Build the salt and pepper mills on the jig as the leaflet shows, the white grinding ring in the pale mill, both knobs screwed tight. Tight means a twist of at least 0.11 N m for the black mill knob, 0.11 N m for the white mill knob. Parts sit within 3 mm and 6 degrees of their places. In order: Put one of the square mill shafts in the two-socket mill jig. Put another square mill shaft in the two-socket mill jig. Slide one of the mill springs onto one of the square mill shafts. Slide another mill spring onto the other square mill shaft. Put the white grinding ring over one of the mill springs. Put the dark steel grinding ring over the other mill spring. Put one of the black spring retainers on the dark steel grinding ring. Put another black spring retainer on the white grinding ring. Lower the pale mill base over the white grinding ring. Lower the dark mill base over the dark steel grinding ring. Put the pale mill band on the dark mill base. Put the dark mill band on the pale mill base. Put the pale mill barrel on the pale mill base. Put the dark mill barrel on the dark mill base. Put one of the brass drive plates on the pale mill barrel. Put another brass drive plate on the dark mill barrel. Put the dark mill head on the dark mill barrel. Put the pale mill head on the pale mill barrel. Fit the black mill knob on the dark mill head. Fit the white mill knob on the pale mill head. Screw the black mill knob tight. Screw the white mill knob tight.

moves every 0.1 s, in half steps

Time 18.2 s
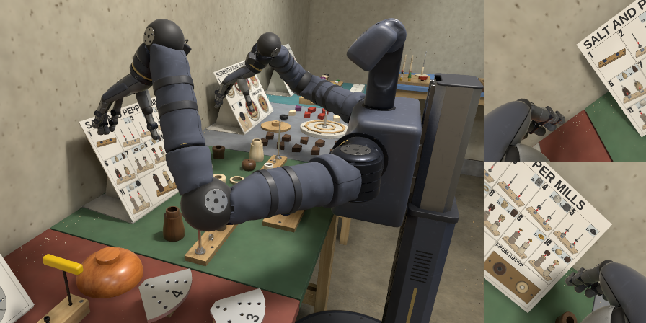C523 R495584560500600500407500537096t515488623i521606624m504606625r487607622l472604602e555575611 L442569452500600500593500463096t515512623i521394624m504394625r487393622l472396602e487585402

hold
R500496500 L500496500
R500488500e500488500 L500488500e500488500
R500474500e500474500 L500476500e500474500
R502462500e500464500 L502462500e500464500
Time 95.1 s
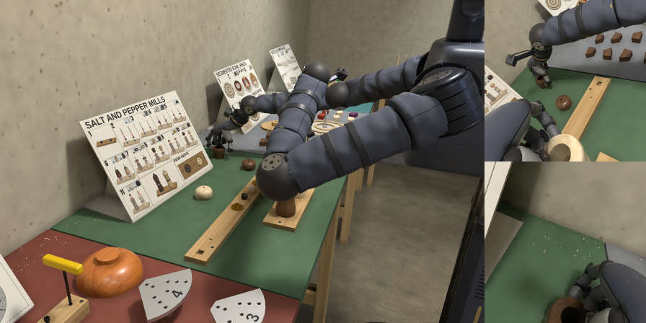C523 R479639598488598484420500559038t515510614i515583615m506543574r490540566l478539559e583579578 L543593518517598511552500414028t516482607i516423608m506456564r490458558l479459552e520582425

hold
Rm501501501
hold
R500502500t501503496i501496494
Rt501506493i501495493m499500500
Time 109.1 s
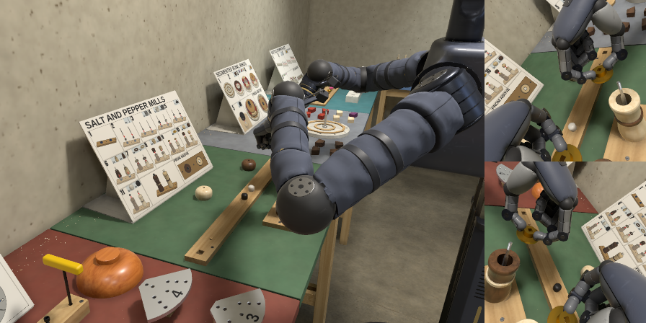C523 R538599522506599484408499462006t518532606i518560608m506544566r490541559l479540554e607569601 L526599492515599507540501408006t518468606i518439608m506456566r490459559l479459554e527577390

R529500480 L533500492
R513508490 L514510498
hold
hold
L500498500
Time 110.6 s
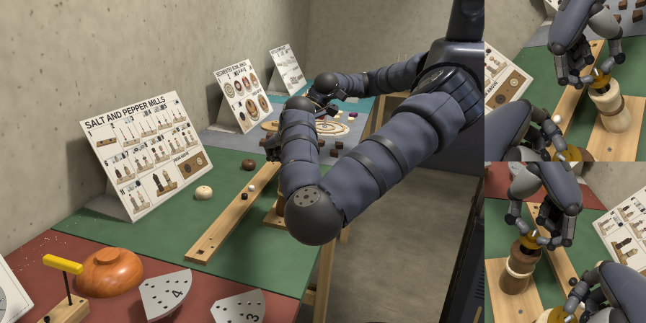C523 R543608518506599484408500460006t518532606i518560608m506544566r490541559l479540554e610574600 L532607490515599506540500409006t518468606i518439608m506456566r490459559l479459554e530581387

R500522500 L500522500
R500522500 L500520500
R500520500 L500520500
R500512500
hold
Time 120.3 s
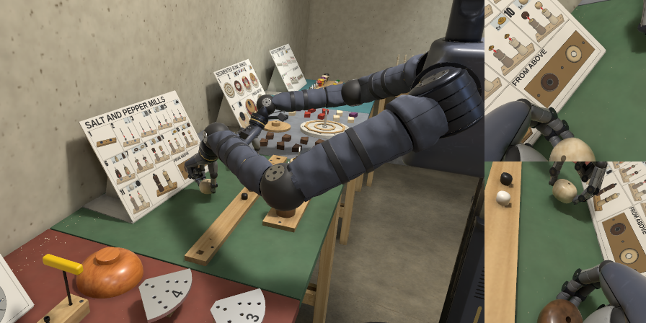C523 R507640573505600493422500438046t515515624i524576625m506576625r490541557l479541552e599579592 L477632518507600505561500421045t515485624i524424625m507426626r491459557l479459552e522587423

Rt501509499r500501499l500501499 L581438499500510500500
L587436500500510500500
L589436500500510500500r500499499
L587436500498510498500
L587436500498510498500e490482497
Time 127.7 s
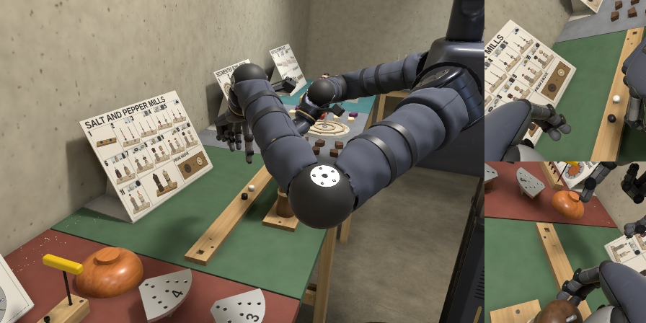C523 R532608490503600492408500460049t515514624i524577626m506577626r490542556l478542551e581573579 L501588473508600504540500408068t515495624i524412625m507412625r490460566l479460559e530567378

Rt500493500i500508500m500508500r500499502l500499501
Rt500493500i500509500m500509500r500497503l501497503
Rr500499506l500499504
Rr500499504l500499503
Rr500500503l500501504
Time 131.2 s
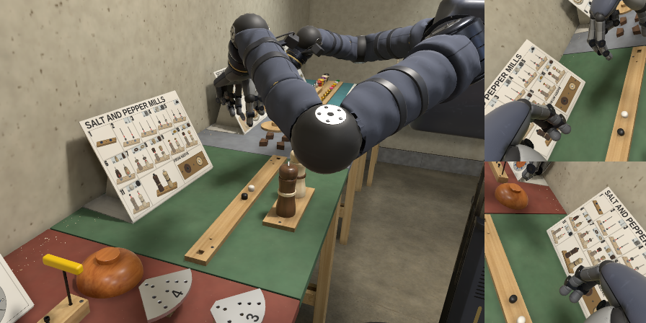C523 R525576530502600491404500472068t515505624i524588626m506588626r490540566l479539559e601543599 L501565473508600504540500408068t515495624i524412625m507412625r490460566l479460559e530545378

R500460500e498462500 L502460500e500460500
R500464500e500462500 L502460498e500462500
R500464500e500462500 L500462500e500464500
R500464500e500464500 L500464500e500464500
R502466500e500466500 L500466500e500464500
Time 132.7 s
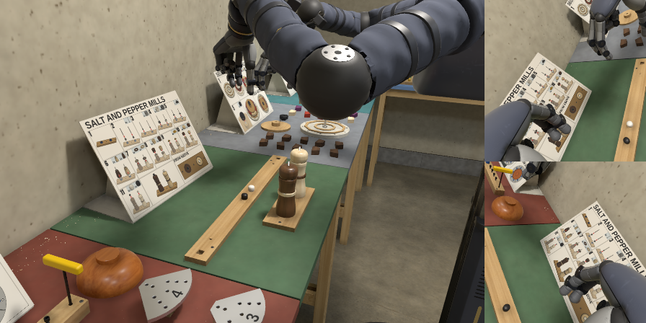C523 R525559530502600492404500472068t515505624i524588626m506588626r490540566l479539559e602524599 L501548473508600504540500408068t515494624i524412625m507412625r490460566l479460559e530526378

L504538517t500488500i500512500m500512500
L504564529498494502500t500488500i500512500m500512500
L505584537498492502500t500489500i500512500m500512500
L507594541500492502500t500492500i500505500m500505500
L507596541499490504500t500498500i500504500m500505500
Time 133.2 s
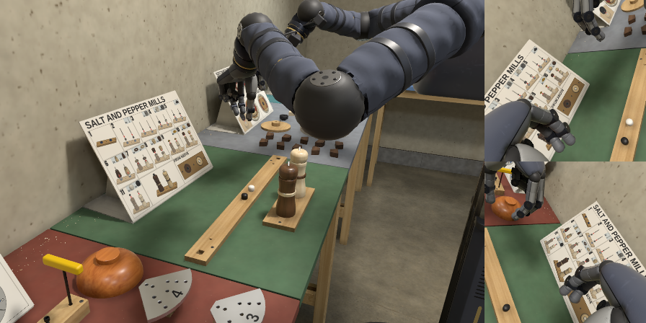C523 R525559530502600492404500472068t515505624i524588626m506588626r490540566l479539559e602524599 L502568482506600503546500411035t515478624i524429625m507428625r490460566l479460559e530535382

L507594539499490504500t500497500
L507594539499492504500t500498499i500503499
L507594541499492504500t500498500i500501500
L507596541499490504500
L507596541497490504500
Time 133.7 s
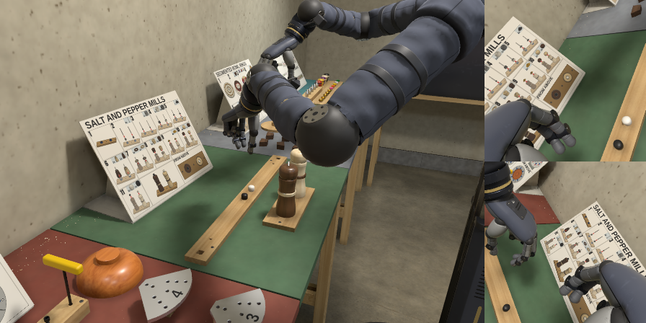C523 R525559530502600492404500472068t515505624i524588626m506588626r490540566l479539559e602524599 L503595493503600502553500415031t515476624i524430625m507430625r490460566l479460559e533549392

L507594539497490504500
L509594540499490504500
L507594539499492504500
L507594539499492504500e522542549
L505588539499492504500
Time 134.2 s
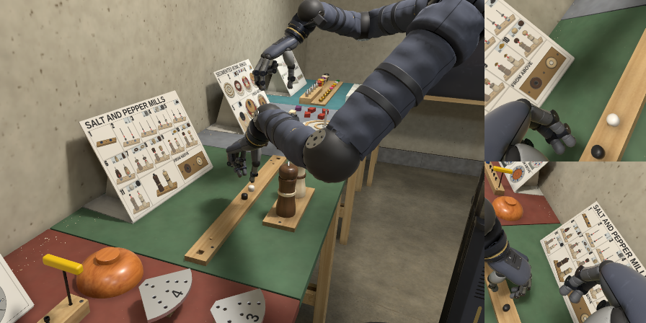C523 R525559530502600492404500472068t515505624i524588626m506588626r490540566l479539559e602524599 L505620504501600501560500420031t515476624i524431625m507430625r490460566l479460559e539562405

L504570531500494502500
L503546521500496502500
L501522508
hold
L500500498
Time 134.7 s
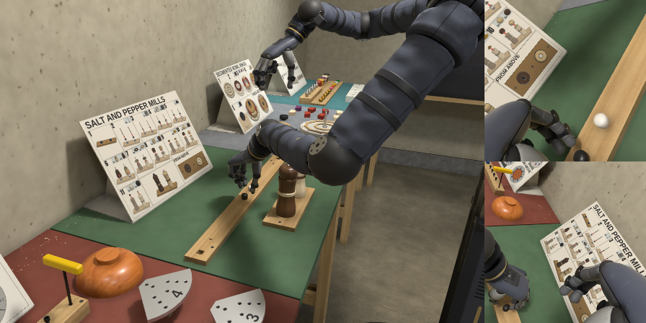C523 R525559530502600492404500472068t515505624i524588626m506588626r490540566l479539559e602524599 L506629507500600500562500421031t515476624i524431625m507430625r490460566l479460559e542567412

hold
L500502502
L495510509
L490520515
L490526513
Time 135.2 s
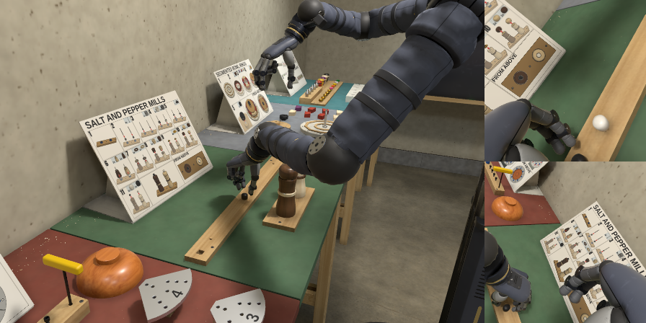C523 R525559530502600492404500472068t515505624i524588626m506588626r490540566l479539559e602524599 L504632509500600500562500421031t515476624i524431625m507430625r490460566l479460559e542567414

L493526505
L497524504
L500522500
L502514500500498500500
hold
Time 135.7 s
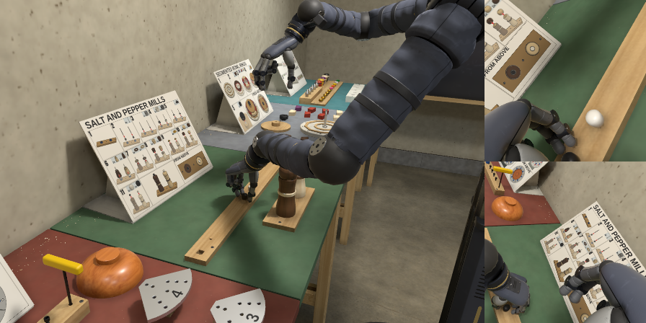C523 R525559530502600492404500472068t515505624i524588626m506588626r490540566l479539559e602524599 L504637510500600500562500422031t515476624i524431625m507430625r490460566l479460559e543569417

hold
hold
Lt500495500i500505500m500505500
L498498498
Lt500495500i500505500m500505500
Lt500495500i500505500m500505500
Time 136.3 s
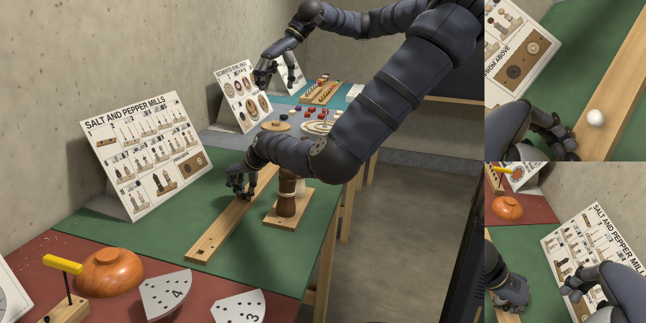C523 R525559530502600491404500472068t515505624i524588626m506588626r490540566l479539559e602524599 L504637510500600500562500422020t515471625i524436626m507436625r490460566l479460559e543569417

L500500500t500496500i500505500m500505500
Lt500495500i500506500m500505500
Lt499500500i500506500m500505500
Lt500497499i499502499m500501499
Lt501491497i499502498m499502498r500500498l500500499
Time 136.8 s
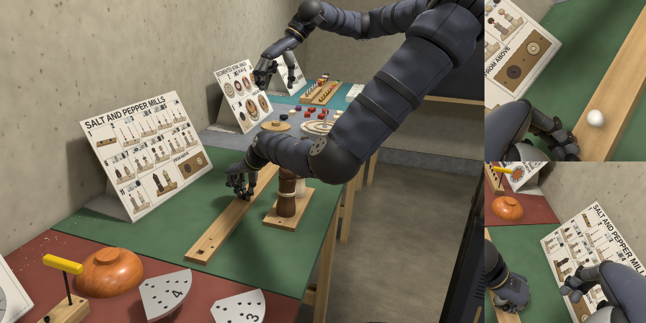C523 R525559530502600491404500472068t515505624i524588626m506588626r490540566l479539559e602524599 L504637510500600500562500422014t515470625i524441626m507441626r490460566l479460559e543569417

Lt502486496i499503498m499503498r500500497l500500497
Li499505498r500500497
Li499506498m500504498r500500497l501500498
Lt501490497i499507498m500505498r500500497l501499498
Lr500500497l501499498
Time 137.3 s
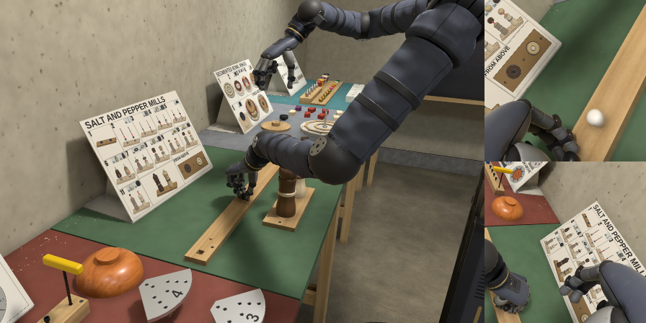C523 R525559530502600491404500472068t515505624i524588626m506588626r490540566l479539559e602524599 L504637510500600500562500422011t515466624i524440625m506441625r490460561l479460556e543569417

Lr500500497l500500498
L500492500r500499497l500500498
L500480500
L502458498500494500500l500499498
L504436497500486500500r499499498
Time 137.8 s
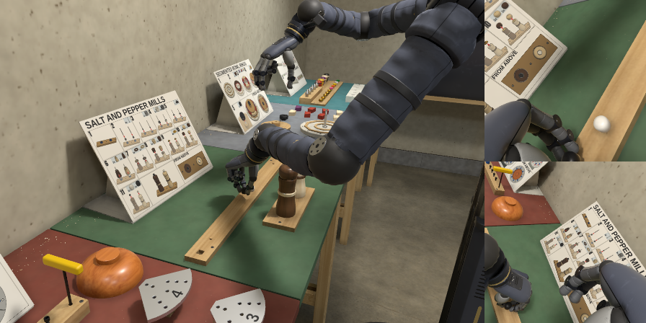C523 R525559530502600491404500472068t515505624i524588626m506588626r490540566l479539559e602524599 L504633510500600500564500423011t515466624i524440625m506441625r491459558l479459553e543568415

L513420490500478500500e496494481
L524410483500474500500
L536410475498474500500r500498499l500499499
L547416468498474500500
L556424461500474500500
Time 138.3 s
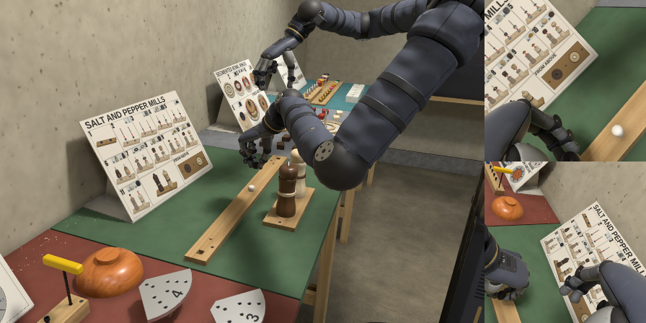C523 R525559530502600491404500472068t515505624i524588626m506588626r490540566l479539559e602524599 L513608504499600500581501441011t515466624i524440625m506441625r490457556l478458551e544568410

L563434454500472500500
L569442451498472498500
L571448451498474498500e520510489
L562462458498478500500
L545484468498486500500
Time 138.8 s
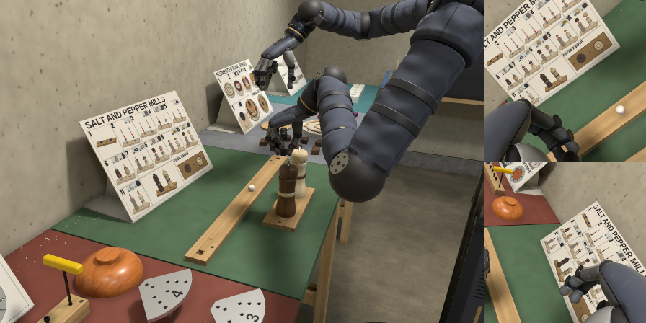C523 R525559530502600491404500472068t515505624i524588626m506588626r490540566l479539559e602524599 L530594491499600501592501461011t515466624i524440625m506441625r490457556l478458551e550571404

L527498481498492498500
L511502493
hold
L500502500
hold
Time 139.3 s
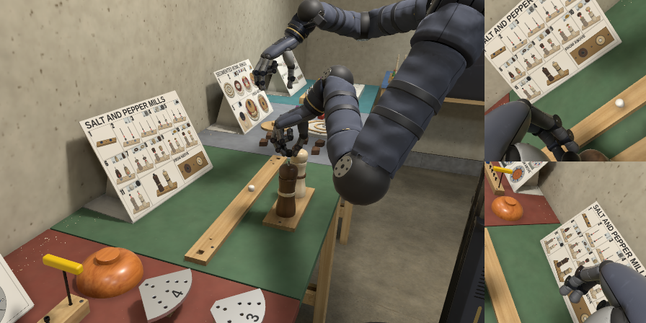C523 R525559530502600491404500472068t515505624i524588626m506588626r490540566l479539559e602524599 L532594490500600500593500463011t515466624i524440625m506441625r490457556l478458551e552572404

R498510498t500508500i500492500m500492500 L500506500
R495532495502500500500t500512500i500489500m500488500 L502516498
R491562495t500511500i500489500m500488500 L502522498
R485588494504500501500t500510500i500489500m500489500 L500520500
R481604493t500509500i500494500m500494500 L500516500
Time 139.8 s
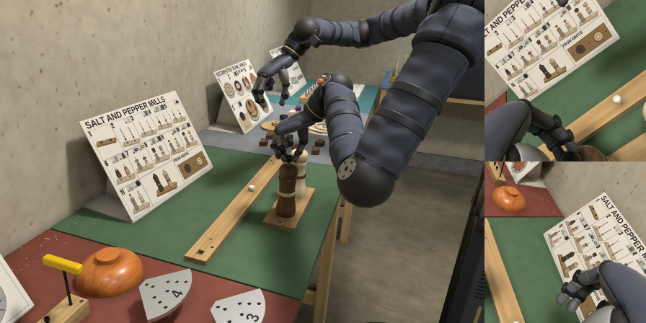C523 R522574528502600494404500472039t515519625i524573626m506572626r490540566l479539559e601530597 L532598490500600500593500463011t515466624i524440625m506441625r490457556l478458551e554572403

R481608491504500503500t500502500i500495500m500496500 L500514500
R481608491504502503500t500503500e494546473 L500510500
R481608489504502503500t500502499i500497499m500497499e490542470
R481608489504500503500t500502500i500499500m500499500
R481610491504500503500t500501500 L500502500
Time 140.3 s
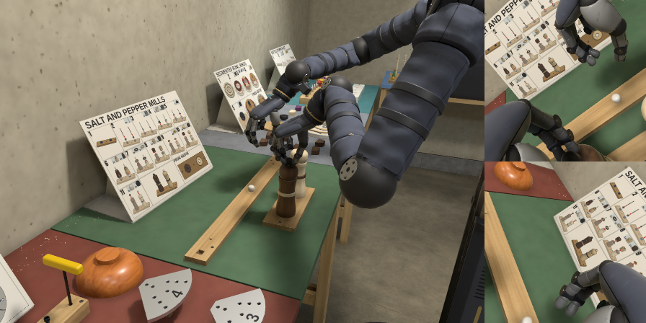C523 R517604526501600497404500472031t515523624i524569625m506569625r490540566l479539559e599543589 L532600490500600500593500463011t515466624i524440625m506441625r490457556l478458551e555572402

R479608491506500503500i500501500m500501500
R481606491 L500502500
R483592494504500501500 Li498507498m500503499
R489570494
R492540497
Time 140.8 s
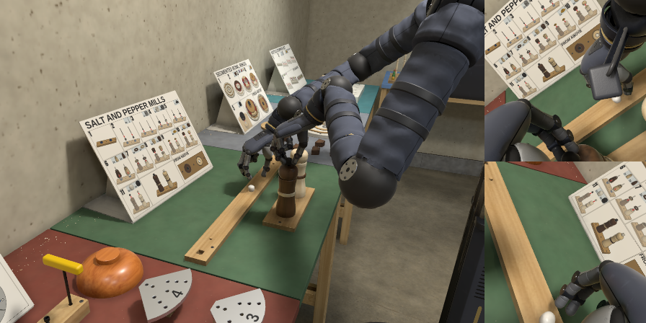C523 R512627524501600500404501472031t515524624i524570625m506570625r490540566l479539559e596554578 L532600490500600500593500463011t515466624i524440625m506441625r490457556l478458551e555572402

R496516499
hold
R500500500500500502500
hold
hold
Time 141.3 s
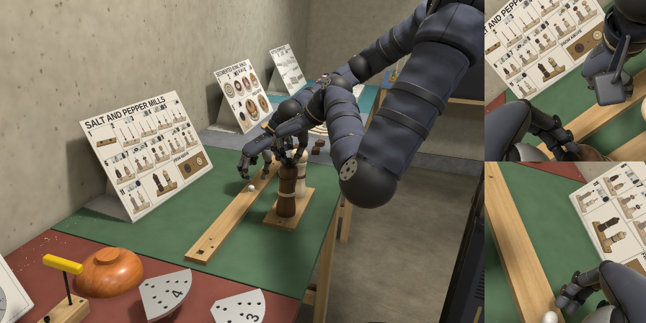C523 R512629524500600500404500472031t515524624i524570625m506570625r490540566l479539559e597555577 L532600490500600500593500463011t515466624i524440625m506441625r490457556l478458551e555572402

R490510497
R480520495
R482526496
R488526498e488502484
R496526499
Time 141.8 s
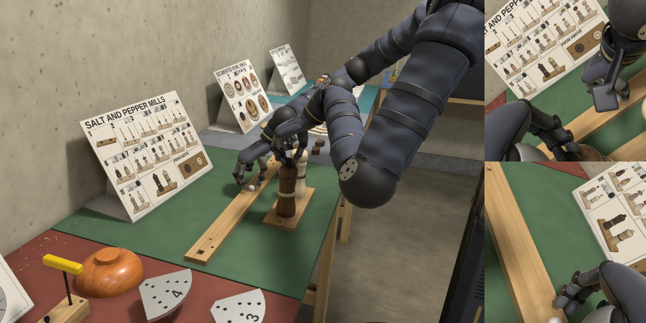C523 R509634523500600500404500472031t515524624i524570625m506570625r490540566l479539559e594556573 L532600490500600500593500463011t515466624i524440625m506441625r490457556l478458551e555572402

R498520502
R502514500
hold
hold
hold
R500500500t500505500i500496500m500495500
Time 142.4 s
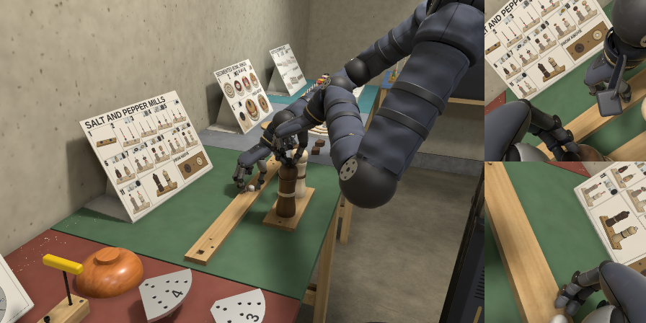C523 R509637523500600500404500472031t515524624i524570625m506570625r490540566l479539559e593557571 L532600490500600500593500463011t515466624i524440625m506441625r490457556l478458551e555572402

R500500498
Rt500505500i500496500m500495500
Rt500504500i500496500m500495500
Rt500504500i500496500m500495500
Rt500504500i500496500m500495500
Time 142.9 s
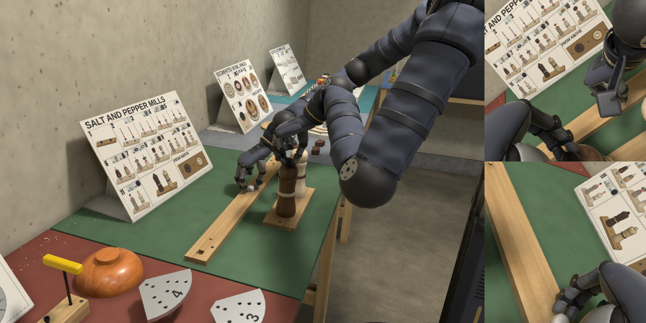C523 R509637523500600500404500472017t515531624i524563625m506562625r490540566l479539559e593557571 L532600490500600500593500463011t515466624i524440625m506441625r490457556l478458551e555572402

Rt500504500i500496500m500495500
Rt500499500i500495500m500500499
Ri500495500m500501499 Li498508497
Rt500502499i500499500m500498499
Rt500509498m500496499
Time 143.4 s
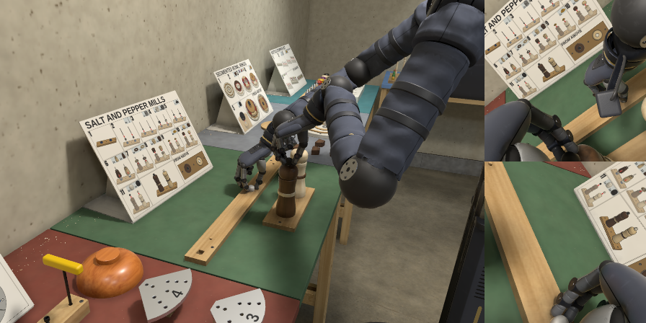C523 R509637523500600500404500472015t515530625i524558626m507561625r490540566l479539559e593557571 L532600490500600500593500463011t515467624i523441625m506441625r490457556l478458551e555572402

Rt501512497i499498499m500494499r500500497l501501498
Rt500509498m499496499
R500492500t500509498m499494498r500500497l501500497
R500478500500498500500r500500497l500500498
R504458499500488500500r500500497l500500498
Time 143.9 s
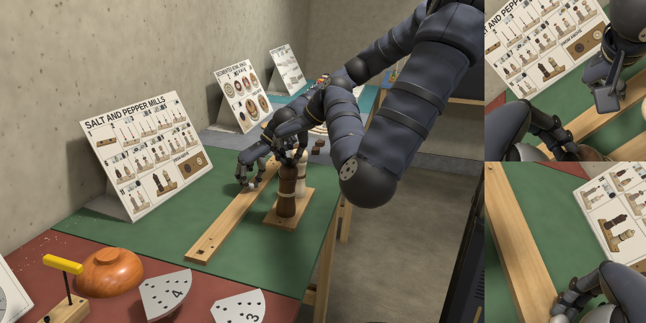C523 R509635523500600500404500472012t515532625i524559626m506560626r490540562l479539556e594557572 L532600490500600500593500463011t515467624i523441625m506441625r490457556l478458551e555572402

R514442498500476500500r500500497l500500498
R527434498500468500500
R535434495500464498500t501510497i499495498m500494497r500501497l500501498
R543436492500462498500t501511497m500493497l500501498e502442549
R547438492500462500500t501512496l500501498e504442545
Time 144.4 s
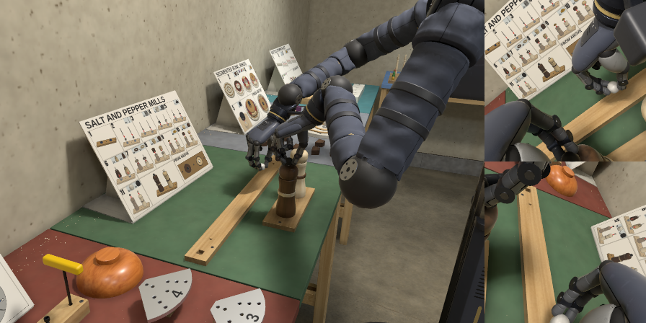C523 R517616522499600501418500443012t515532625i524558625m506560625r490541558l479540553e594544584 L532600490500600500593500463011t515467624i523441625m506441625r490457556l478458551e555572402

R549442493498462500500r500501498l500501498
R552444491498462498500
R554444489500462498500r499501499l500501499
R556444489500462498500
R556446491498462498500r499502500
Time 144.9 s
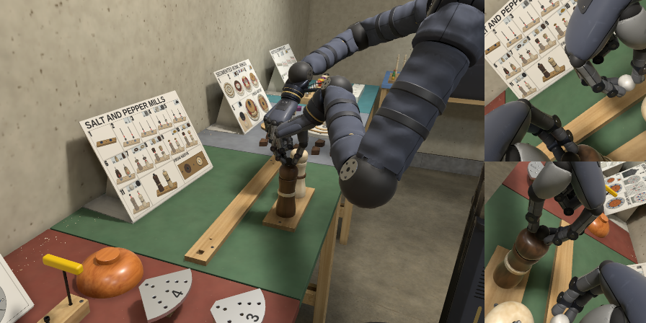C523 R530603520499600501440500420012t516533624i524559625m506560625r490541556l478542551e597532594 L532600490500600500593500463011t515467624i523441625m506441625r490457556l478458551e555572402

R556448491498462498500
R554460491500466498500
R545476492500474498500
R529492494500484498500
R513498496
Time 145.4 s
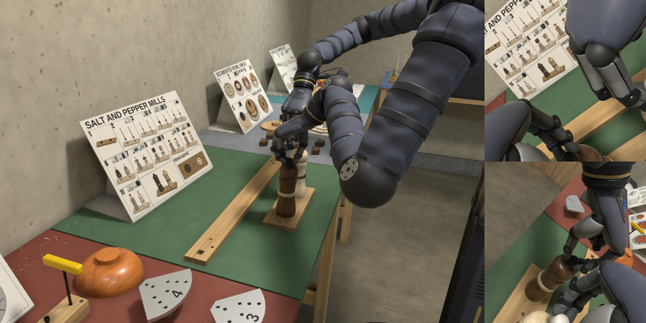C523 R543594518500600500463500407012t516533624i524559625m506560625r489543556l478542551e601526598 L532600490500600500593500463011t515467624i523441625m506441625r490457556l478458551e555572402

hold
hold
R500512502
R499522504
R500522502t500511497m500492497r500500499
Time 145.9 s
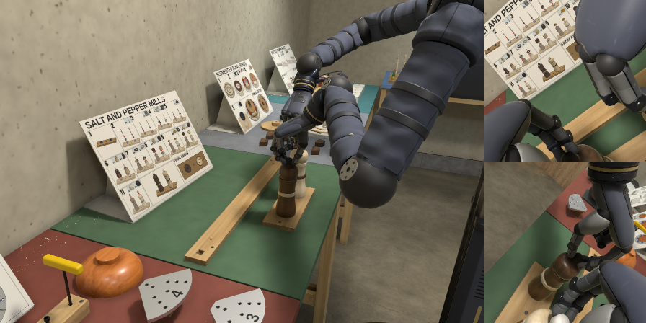C523 R543597518500600500463500407012t516533624i524559625m506560625r489543556l478542551e601528598 L532600490500600500593500463011t515467624i523441625m506441625r490457556l478458551e555572402

R500516500
R500516500
R500514500
R500508500
Rt500510497i499497499m499493497
Rt500511497
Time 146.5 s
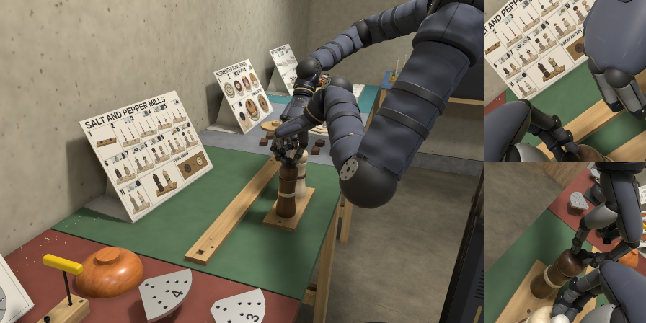C523 R543600518500600500463500407012t515532624i523558625m506559625r490543556l478542551e601529597 L532600490500600500593500463011t515467624i523441625m506441625r490457556l478458551e555572402

Rt500512497i499496499
Rt500513496m500492496 Lt502488497m500504499
Rt500514496i499495498 Lt502487496i499509497
R500502500500504500500 L500502500500508500500
R498502500500520500500t500515495 L500502500500542500500m500504498
R500502500500540500500 L500502500500580500500i498509497
R502502498500558500500t501515496e540544501 L498502498500592500500e445426432
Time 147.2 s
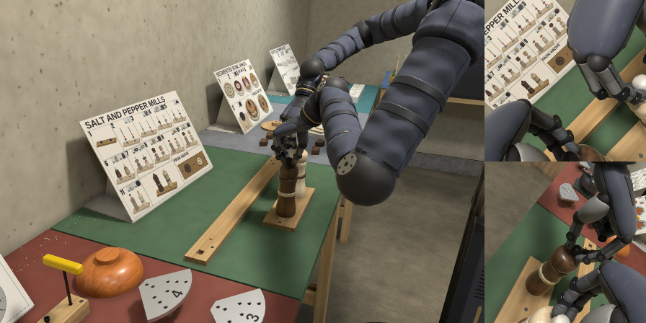C523 R543600518500600500450500414011t514533624i523558625m507560625r490543556l478542551e603530598 L533600490500600500578500437011t515467624i524441625m506441625r490457556l478458551e550567395

R500502498500574500500e560590486 L498502498500588500500
R500502502500586500500e561606470 L500502500500588498500
R499502504500596500500 L502502500500594498500
R498502502502598502500 L500502500500596498500
R496502499502594502500t503514496m499491496 L496502497502592498500e450442513
